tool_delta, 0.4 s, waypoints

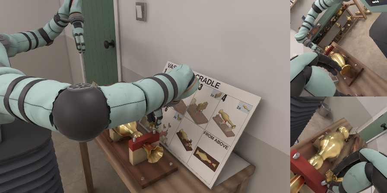R 29 380 585, 0 100 0, -54 0 84, 11, tips 13 26 104, 18 50 105, 3 49 105. L -292 219 944, 0 100 0, -44 0 90, 55, tips 13 -5 105, 18 -72 105, 3 -73 105. Base. Camera 522, 0 44 90, 100 0 0

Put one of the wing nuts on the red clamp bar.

R499500502500500500489t500511497i499492497m500497499 L500500500500500500500t500500500i500500500m500500500 B500500500
